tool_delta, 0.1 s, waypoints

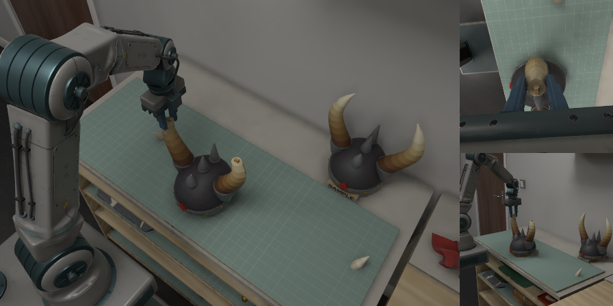R -147 781 689, 1 100 0, 59 -1 81, 28. Base. Camera 1042, 1 80 60, 100 -2 0

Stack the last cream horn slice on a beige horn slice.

R500500501501501501515 B500500500
